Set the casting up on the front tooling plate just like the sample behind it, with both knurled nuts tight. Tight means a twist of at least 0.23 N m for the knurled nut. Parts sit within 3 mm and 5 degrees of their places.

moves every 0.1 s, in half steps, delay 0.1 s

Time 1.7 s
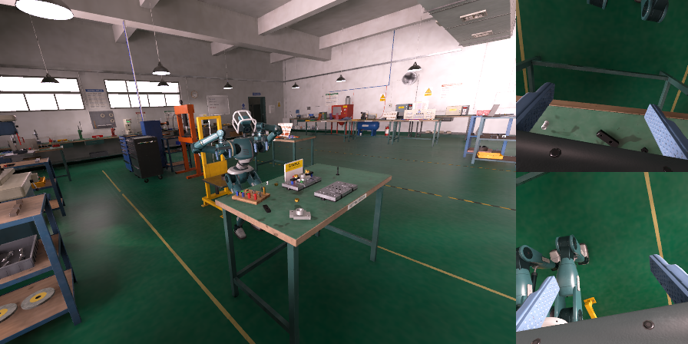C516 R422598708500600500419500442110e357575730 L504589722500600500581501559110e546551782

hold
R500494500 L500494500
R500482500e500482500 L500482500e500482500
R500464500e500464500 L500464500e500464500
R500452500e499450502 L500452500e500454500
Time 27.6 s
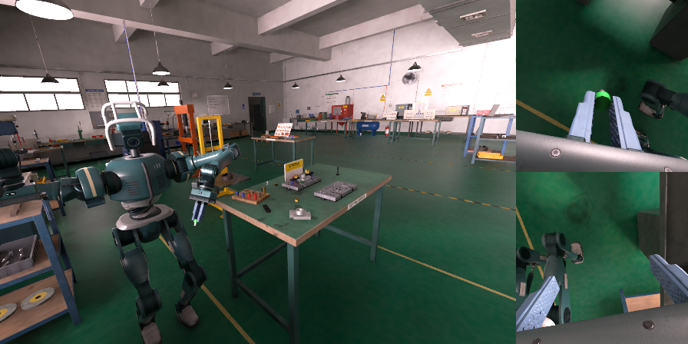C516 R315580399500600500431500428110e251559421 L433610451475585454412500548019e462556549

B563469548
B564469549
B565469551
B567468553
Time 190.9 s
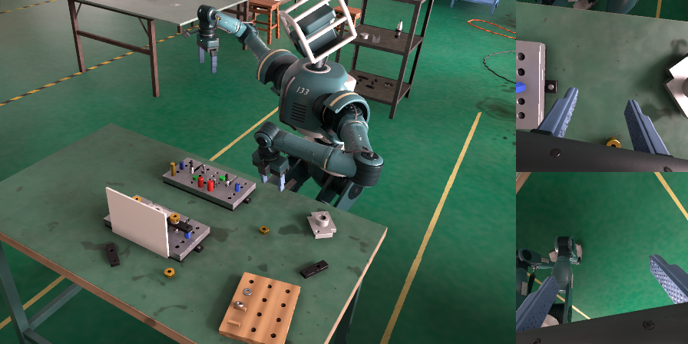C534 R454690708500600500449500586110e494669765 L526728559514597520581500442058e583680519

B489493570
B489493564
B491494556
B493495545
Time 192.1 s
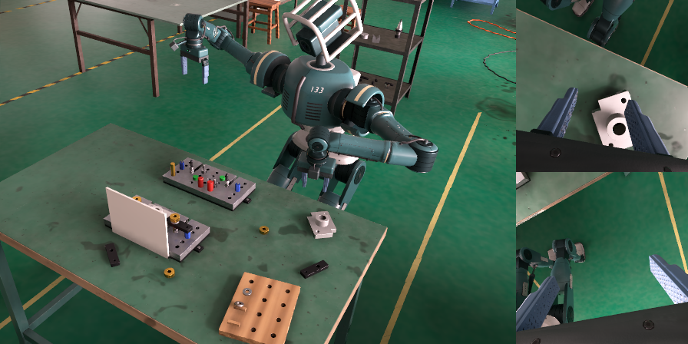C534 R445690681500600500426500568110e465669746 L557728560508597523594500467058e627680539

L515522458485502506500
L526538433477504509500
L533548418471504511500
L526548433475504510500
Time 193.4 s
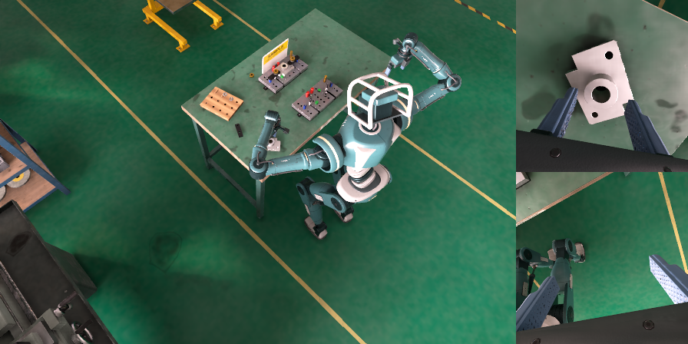C564 R687851577500600500585500553110e744830541 L521902500500600500440501420058e505844426

L502540501
L502538501
L502524501
hold
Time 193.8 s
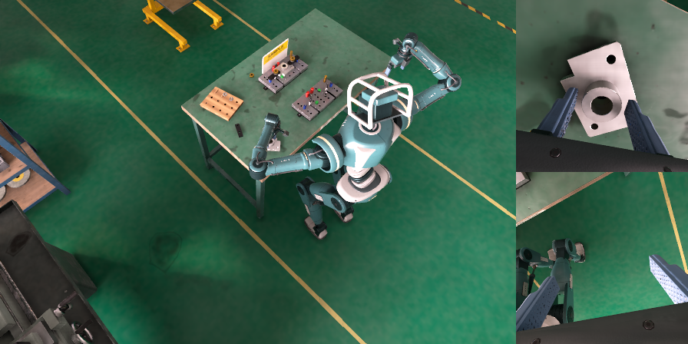C564 R687851577500600500585500553110e744830541 L521909500500600500440500420058e504846427

L500502500
L501500498500500500460
L501500498500500500460
L500500500500500500460
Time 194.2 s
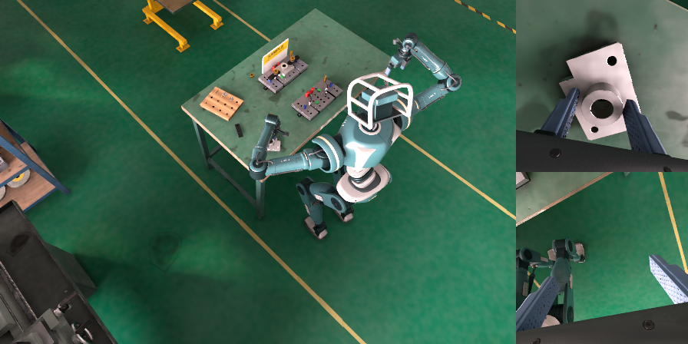C564 R687851577500600500585500553110e744830541 L521910500500600500440501420049e504847427

L500500500500500500460
L500500500500500500490
L500500500500500500490
L500500500500500500490
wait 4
L506482508500498500500
L516460518500494500500
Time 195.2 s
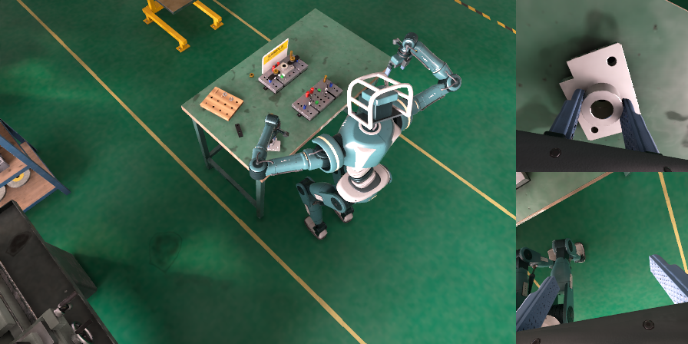C564 R687851577500600500585500553110e744830541 L521910500500600500440500420043e504847427

L535442539500488500500e490482549
L552434556500482500500e491476573
L564432574500480500500e492474594
L567438579500478500500e498478605
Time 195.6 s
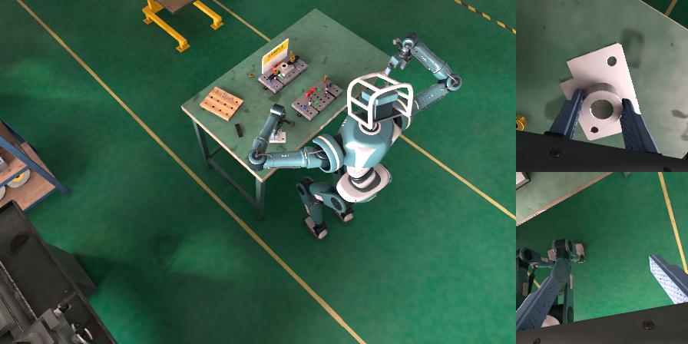C564 R687851577500600500585500553110e744830541 L530898509500600500449500414043e503843436

L570450582500476500500e507476610
L571464580501474498500e517476608
L573480581503474500500
L576486584502474501500
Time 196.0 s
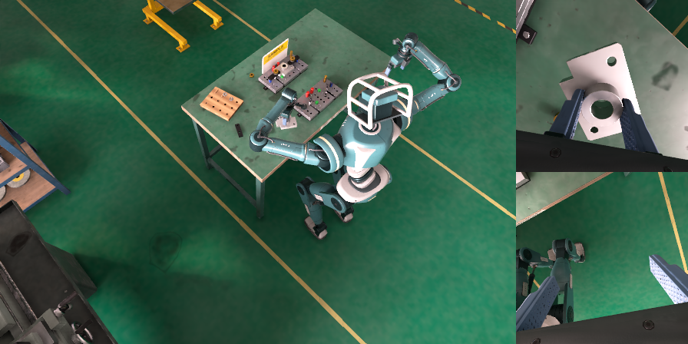C564 R687851577500600500585500553110e744831541 L545889526501600500465500406043e504839459

L574490583500476500500
L577490582501474498500
L577490582503474500500
L576488584502474501500
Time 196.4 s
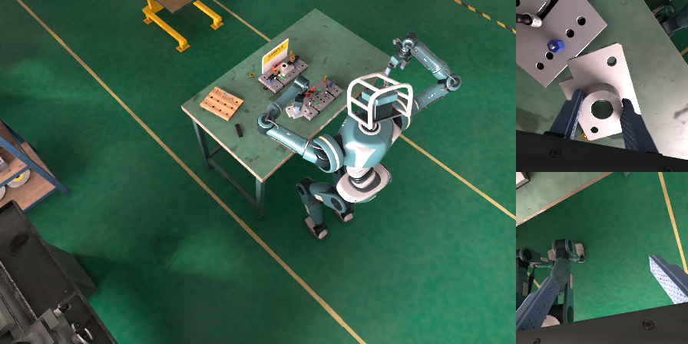C564 R687851577500600500585500553110e744830541 L561887543501600500483500401043e513837482

L575490585500474500500
L573492584501474498500
L576494584503474500500
L580494585502474501500
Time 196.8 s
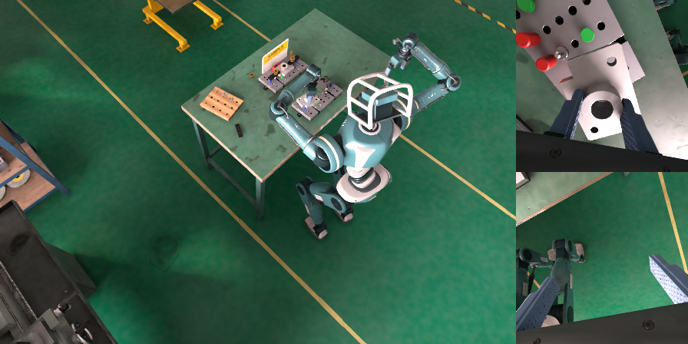C564 R687851577500600500585500553110e744831541 L577885561501600500503500400043e528835500

L577500585502476501500
L567508579503476500500
L542526553503484500500
L518538525
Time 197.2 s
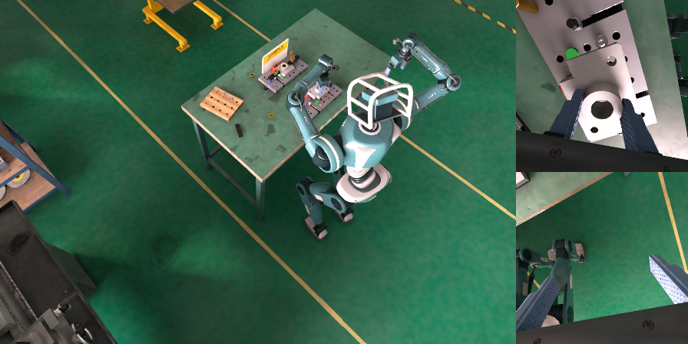C564 R687851577500600500585500553110e744831541 L593887577500600500520500402043e549835514

L501530508500498500500
hold
hold
hold
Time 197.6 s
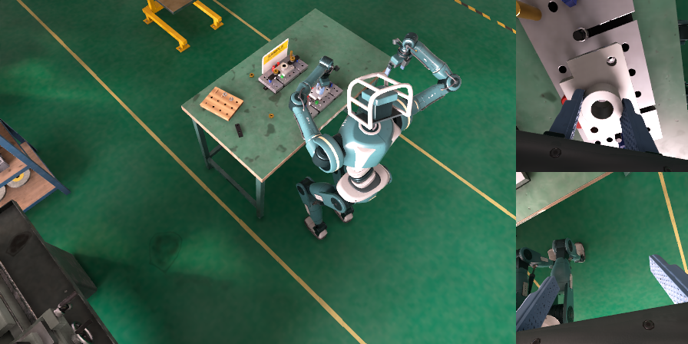C564 R687851577500600500585500553110e744831541 L594892579500600500522500402043e553838516

hold
L500500500
L500504500
L500508500
L499510502
L500510500
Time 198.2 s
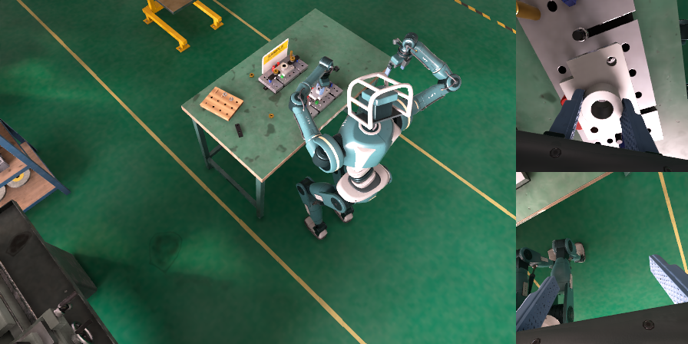C564 R687851577500600500585500553110e744831541 L593893579500600500522500402043e553839516

L500510500
L500510500
L500510500
L501510498
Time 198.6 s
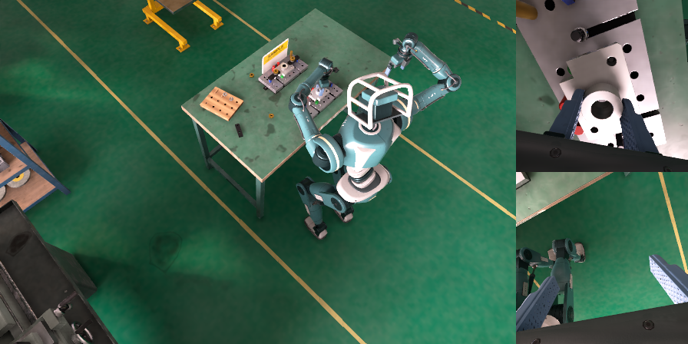C564 R687851577500600500585500553110e744831541 L593896580500600500522500402043e553840516

L501508498
L500508500
L500508500
L500510500
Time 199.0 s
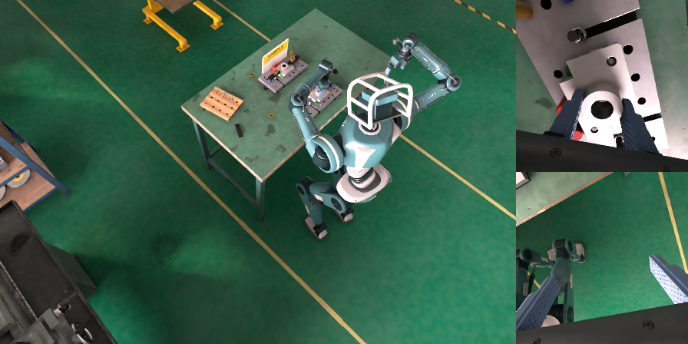C564 R687851577500600500585500553110e744831541 L594898579500600500522500402043e553841516

L500506500
L500502500
hold
hold
Re501494496 L500498500
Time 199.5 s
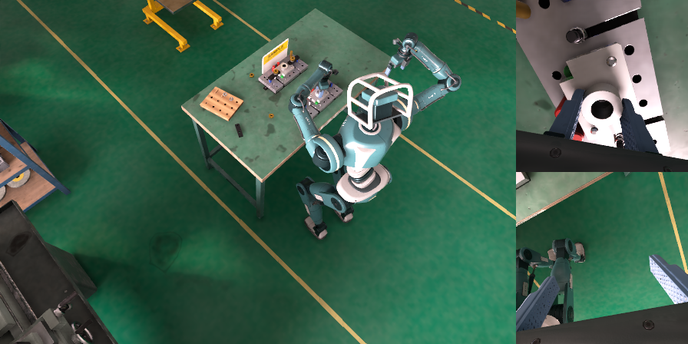C564 R687851577500600500585500553110e744830541 L594899579500600500522500402043e553842516

hold
hold
hold
L500500500500500500515
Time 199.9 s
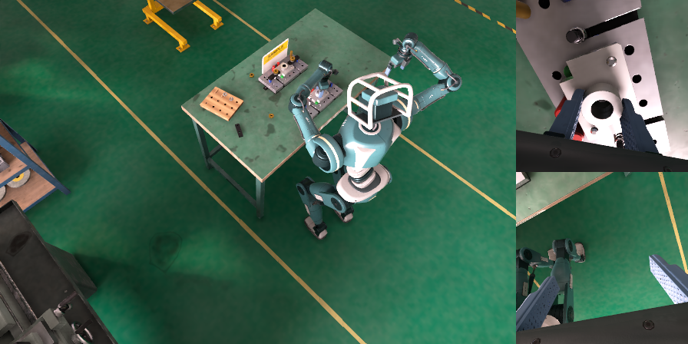C564 R687851577500600500585500553110e744830541 L594899579500600500522500402043e553842516

L500500500500500500511
hold
hold
L500494500
L500476500
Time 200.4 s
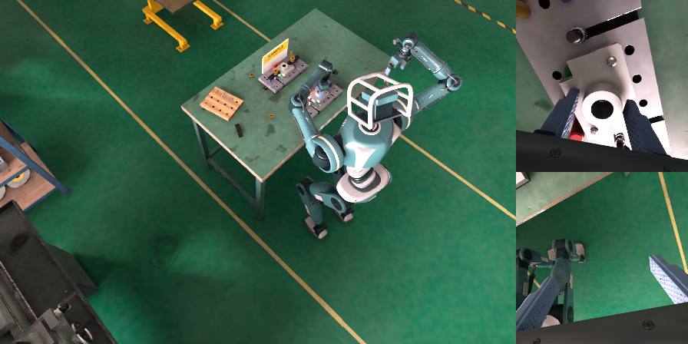C564 R687851577500600500585500553110e744830541 L594899579500600501522500402054e553842516

L488460495500496500500
L460456482500484500500
L432464467500472500488
L415482455500466500500
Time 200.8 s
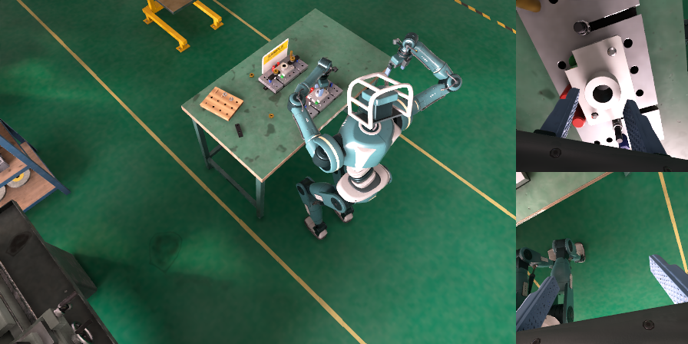C564 R687851577500600500585500553110e744830541 L590892578500600501526501404054e550838515

L412498453500464500500
L409504456500464500500
L408504457500464500500
L406506456498462499500
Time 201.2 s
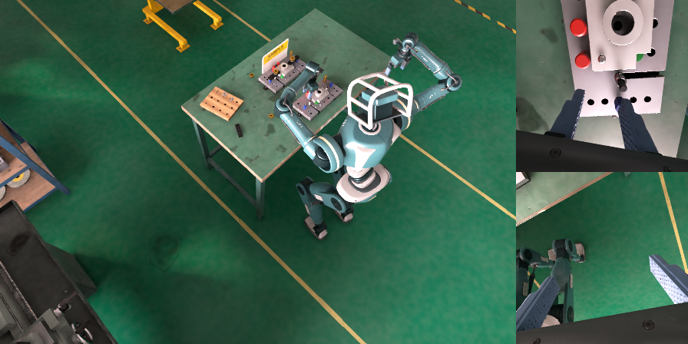C564 R687851577500600500585500553110e744830541 L572890569500600501550501413042e532837504

L409506456498462499500
L409508456499464502500
L408508457499464502500
L409508456500462500500
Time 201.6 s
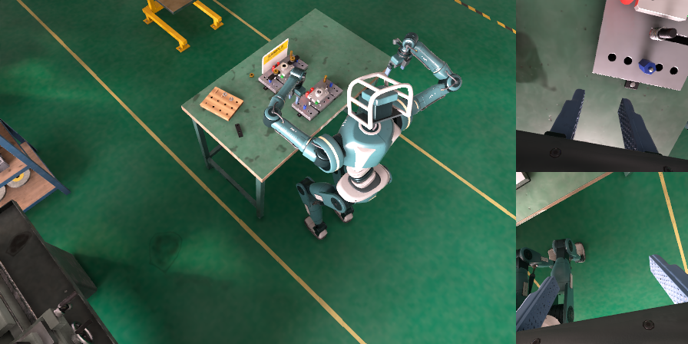C564 R687851577500600500585500553110e744830541 L552892559500600501572501430042e520838492

L411506457500464500500
L408504454498464499500
L408502454497464500500
L409504456499462502500
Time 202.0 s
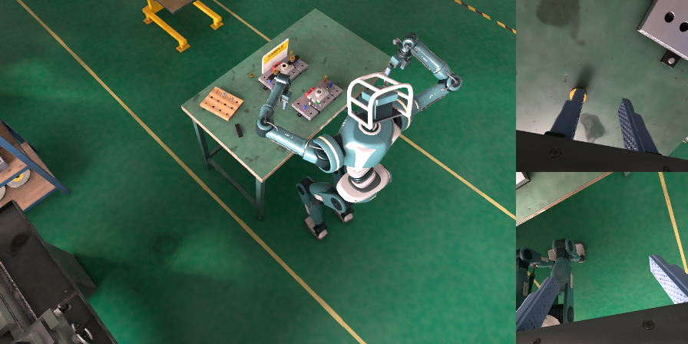C564 R687851577500600500585500553110e744830541 L533893550500600501588501452042e511839478

L411506457500462500500
L409506456500462500500
L409506456500464500500e485498449
L412510456499464502500
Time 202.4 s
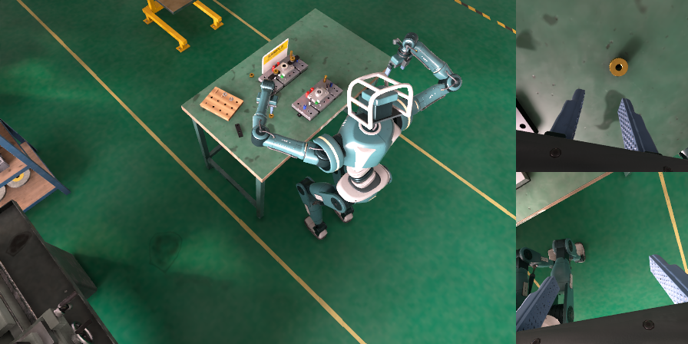C564 R687851577500600500585500553110e744830541 L514894541500600501598500478042e506840466

L412516456500464500500
L411526454500462500500
L411534457500464500500
L415542461499466502500
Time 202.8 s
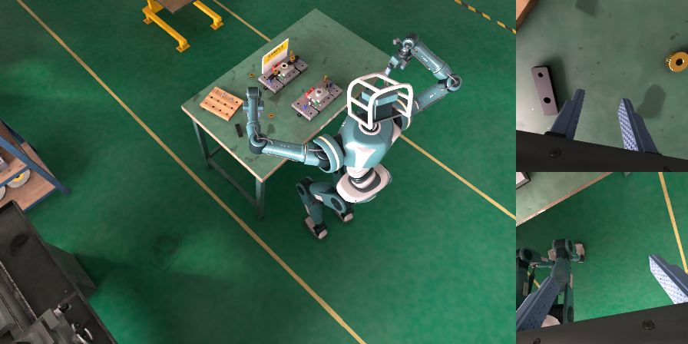C564 R687851577500600500585500553110e744830541 L495897531500600500600500505042e504841457

L423544464499468502500
L441538471500476500500
L460524480502484501500
L481512492
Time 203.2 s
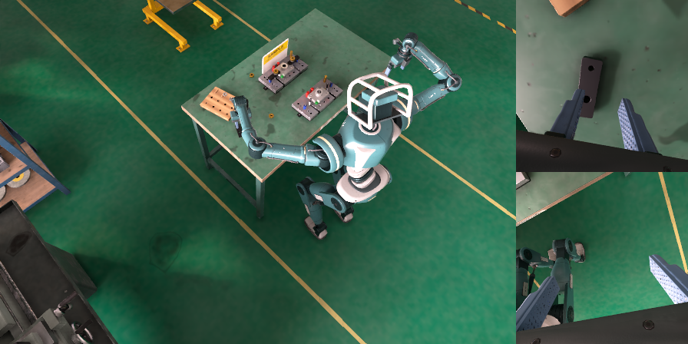C564 R687851577500600500585500553110e744830541 L479906524500600500596500527042e503845453

hold
hold
hold
L500514500500498500500
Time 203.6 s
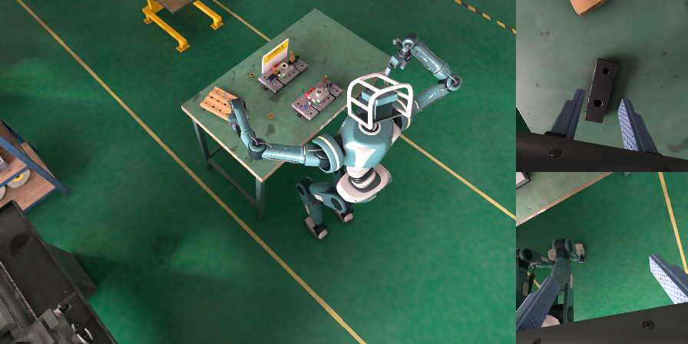C564 R687851577500600500585500553110e744830541 L477908523499600500595501530042e503846453

L498528499
L497534497
L497526500
L500514500
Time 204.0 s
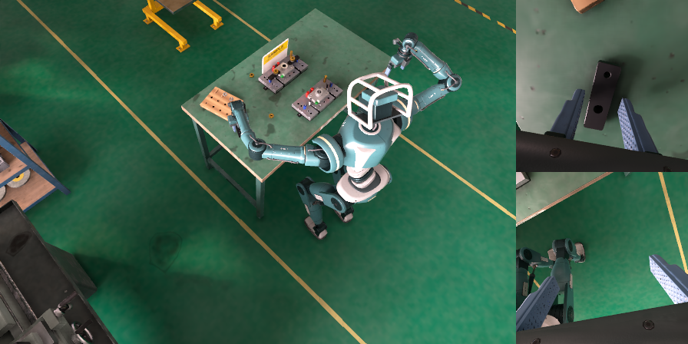C564 R687851577500600500585500553110e744830541 L476912523499600500595501531042e503847453

hold
hold
L500500500500500500460
L500500500500500500460
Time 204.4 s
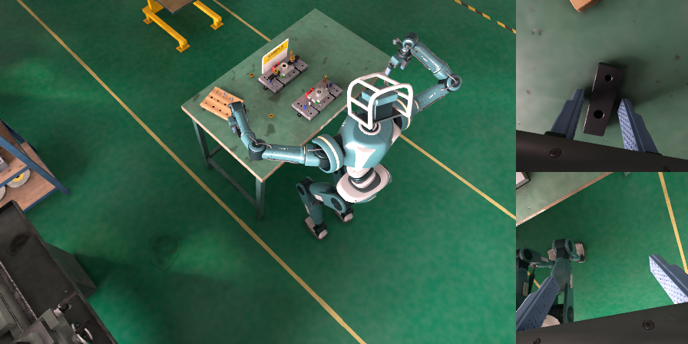C564 R687851577500600500585500553110e744830541 L476914523499600500595501531041e503848453

L500500500500500500463
hold
hold
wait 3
L499484502
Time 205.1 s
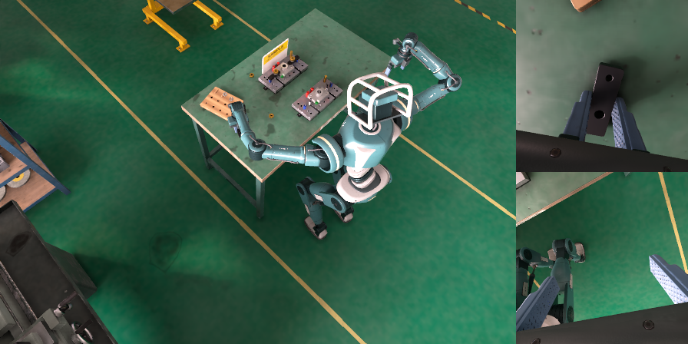C564 R687851577500600500585500553110e744830541 L476914523499600500595501531026e503848453

L499464504
L501438508500498500500
L502422510500496500500
L504416511500494500500e501462511
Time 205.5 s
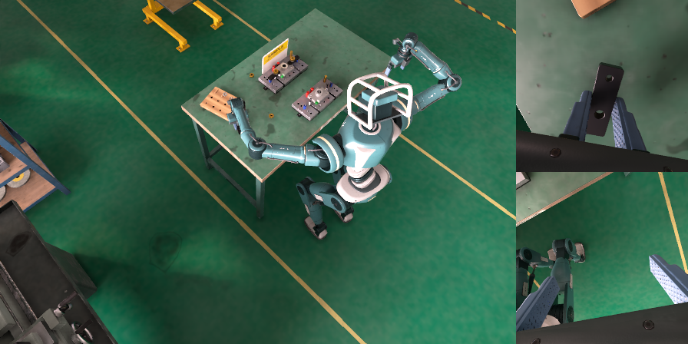C564 R687851577500600500585500553110e744830541 L476905524499600500595501532026e503846454

L501418511500494500500
L501436508500496500500
L502458504
L503480503498498499500
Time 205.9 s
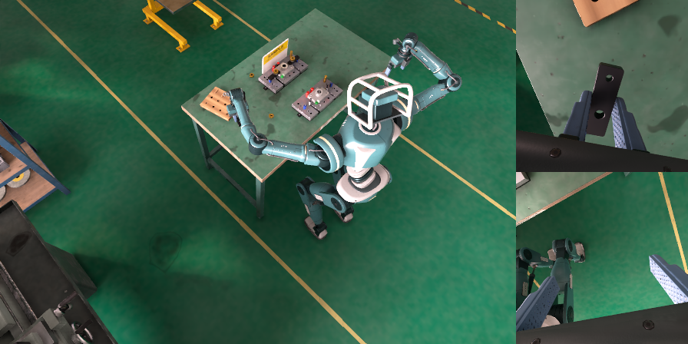C564 R687851577500600500585500553110e744830541 L477890526499600500594501535026e504839455

L502492501
hold
hold
B499500498
B498501492
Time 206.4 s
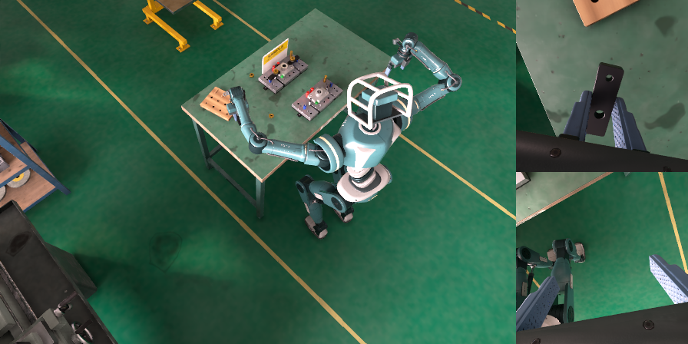C564 R687851577500600500585500553110e744830541 L477889526500600500593500536026e504838456

B496502484
B494504474
B491505466
B489507457
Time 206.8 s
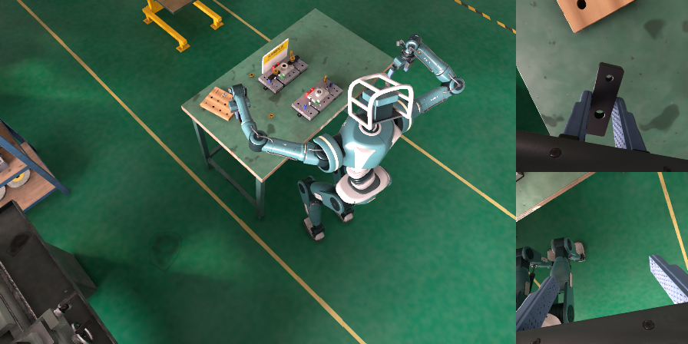C564 R692851573500600500587500550110e748830534 L480889531500600500595500532026e504838460

B488508450
B486509443
B485509437
L500498500502500501500 B483510431
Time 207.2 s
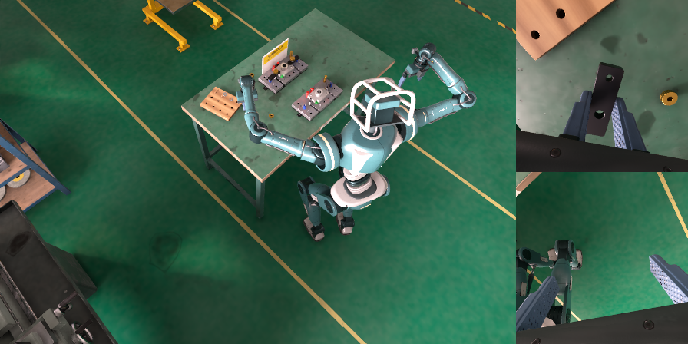C564 R707851558500600500593500537110e756830511 L491889546500600500598500518026e504838473

B482511426
L500498500 B481512422
B481513419
B480513417
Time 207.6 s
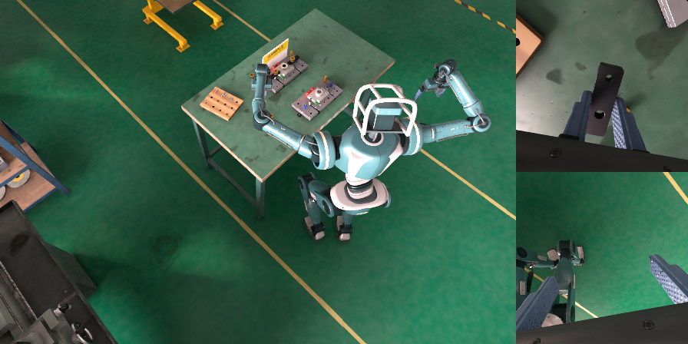C564 R725851531500600500599500516110e764830476 L511889567499600500600501496026e509838492

B480513416
B479513415
B479514416
B480513418
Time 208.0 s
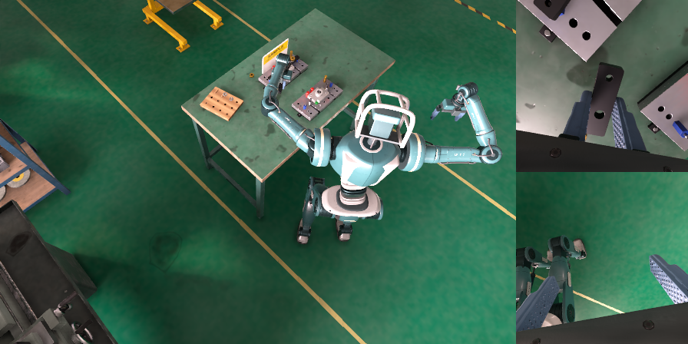C564 R739851497500600500600500491110e762830433 L540889584500600500596501472026e519838512

B481512421
B482512425
B483511428
B484510433
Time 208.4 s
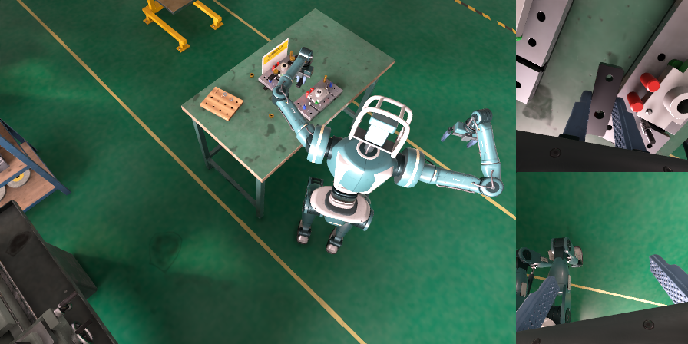C564 R743851462500600500595500468110e751830395 L570889593500600500587501450026e533838528

B485509440
B487508447
B489507454
B491506462
